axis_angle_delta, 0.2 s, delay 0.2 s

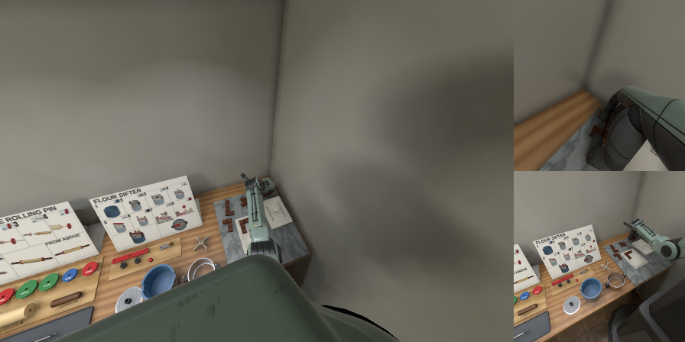R 337 649 42, -7 24 -97, 97 25 -1, 18, tips 23 30 129, 23 82 131, 8 53 89, -13 48 80. Base. Head 67 47. Camera 61 74 916, 26 62 -74, 92 -38 0

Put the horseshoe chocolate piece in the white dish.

position: 0.5 0.4 -0.2; rotation: -0.10 -0.22 -0.97 2.9; gripper: 1.8; index: 0.0 0.0 0.0; middle: 0.0 0.0 0.0; ring: 0.0 0.0 0.0
base: 0.0 0.0 0.0
head: -0.1 0.0
